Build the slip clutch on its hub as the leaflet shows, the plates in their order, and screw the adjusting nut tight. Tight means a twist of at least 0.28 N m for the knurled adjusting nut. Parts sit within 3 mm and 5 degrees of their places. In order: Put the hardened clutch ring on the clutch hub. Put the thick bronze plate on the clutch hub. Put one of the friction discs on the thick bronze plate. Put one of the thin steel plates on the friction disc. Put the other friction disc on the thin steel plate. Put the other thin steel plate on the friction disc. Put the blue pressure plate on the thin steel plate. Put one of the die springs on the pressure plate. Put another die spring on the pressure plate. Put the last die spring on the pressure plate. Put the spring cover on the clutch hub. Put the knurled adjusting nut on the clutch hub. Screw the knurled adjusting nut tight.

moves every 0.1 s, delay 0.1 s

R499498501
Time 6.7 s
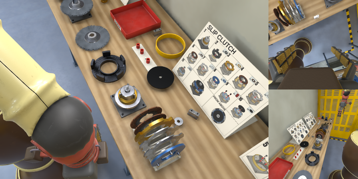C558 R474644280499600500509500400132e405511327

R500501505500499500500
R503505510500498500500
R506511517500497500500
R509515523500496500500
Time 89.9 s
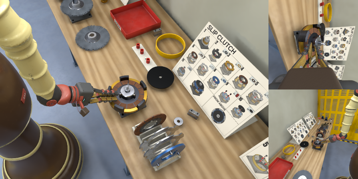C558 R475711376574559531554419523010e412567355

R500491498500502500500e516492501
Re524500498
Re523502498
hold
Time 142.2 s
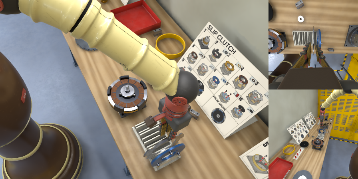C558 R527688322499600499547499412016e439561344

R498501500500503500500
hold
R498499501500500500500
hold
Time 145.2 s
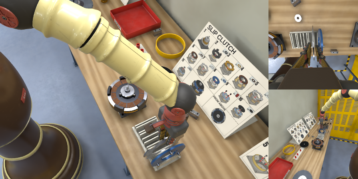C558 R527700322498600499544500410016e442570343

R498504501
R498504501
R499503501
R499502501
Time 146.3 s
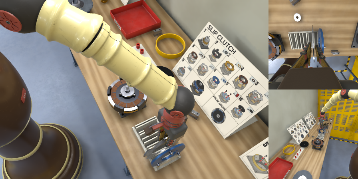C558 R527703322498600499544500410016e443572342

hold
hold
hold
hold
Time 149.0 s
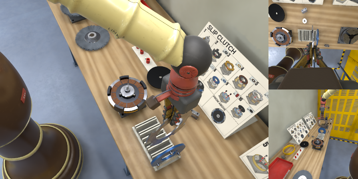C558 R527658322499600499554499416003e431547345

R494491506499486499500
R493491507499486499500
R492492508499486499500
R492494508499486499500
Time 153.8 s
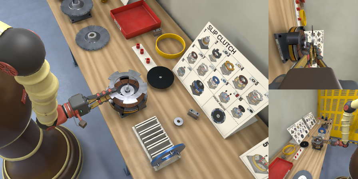C558 R476709377588506546506400501003e431602339

R500507499
hold
hold
hold
hold
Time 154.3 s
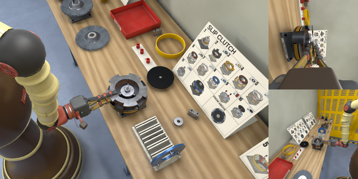C558 R476712376588510546509401504003e431603338

R499499501
R499500501501500499500
R500500500
R500501500
R500501500
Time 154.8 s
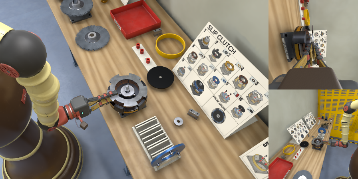C558 R476713377588510546509400503003e431604338

R499502500
R499502500
R499502500
R499502500
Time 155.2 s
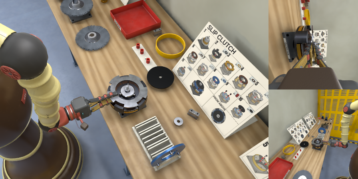C558 R476715377588510546509400503003e432606338

R499502501501500499500
R499502501
R499502500
R499501500
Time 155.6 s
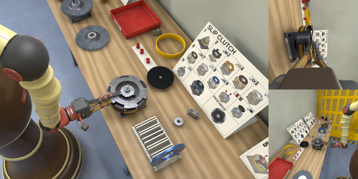C558 R476717377588509546509400502003e432608339

R499498500
hold
hold
hold
hold
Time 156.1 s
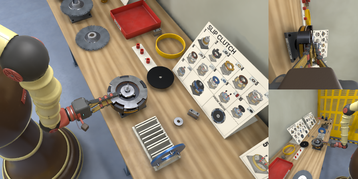C558 R476717377588509546509400503003e432608339

hold
R499497500500500499514
R499497500500500499503
hold
R499497500
R500499500500500500500
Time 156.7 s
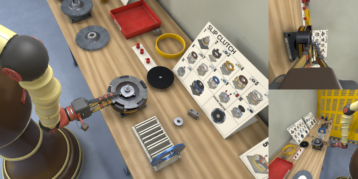C558 R476716377588509546508400503016e432607338

hold
R499500500
R495498499
R492498497
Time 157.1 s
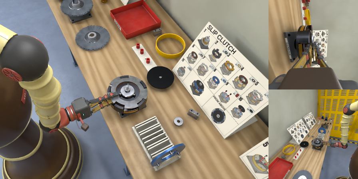C558 R476716376588509546509400503008e432607338

R491498496
R492498496
R492498496
R492498496
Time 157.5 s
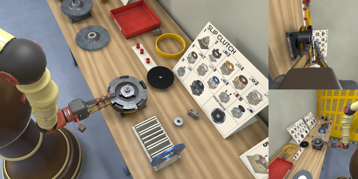C558 R473716375588509546509400503008e430608335

R492498496
R492497496
R491497496
R492498497
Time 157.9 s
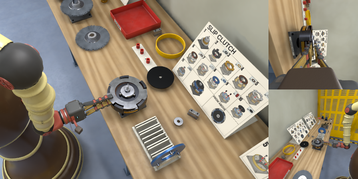C558 R470716373588509546509400503008e429608333

R492499497
R492499496
R491498496
R491498496
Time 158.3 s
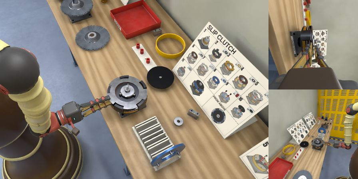C558 R467716372588509546509400503008e427608330

R492498496
R494499496
R495499498
hold
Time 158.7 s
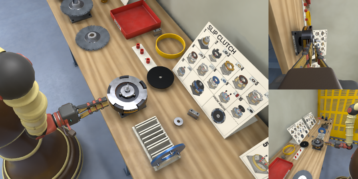C558 R464716370588509546509400503008e425609326

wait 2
R499499500
hold
R501499502
R502499504
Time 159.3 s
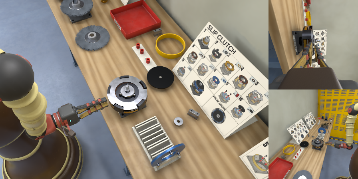C558 R465716370588509546509400503008e425609326

R503499504
R504498504
R504498503
R502498503
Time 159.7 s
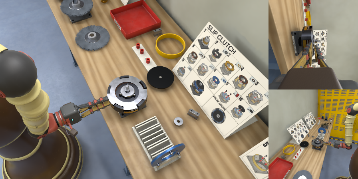C558 R466716371588509546509400503008e426609328

R501498502
R501498501
R501498501
R501498501
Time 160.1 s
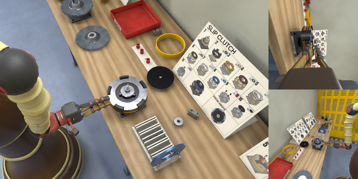C558 R467716372588509546509400503008e427609330

hold
hold
R499499501
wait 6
R493496498500500500504
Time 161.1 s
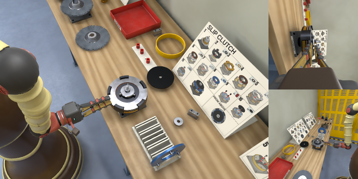C558 R468716372588509546509400503008e427609330

R488494493501500501512
R487492484502500504500
R491492476505501508500
R498491473508502510500
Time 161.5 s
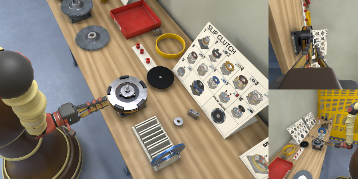C558 R464714367588512546513401500017e423604322

R504491473510503510500
R507491475510503510500
R507491476510504510500
R508491478510504510500
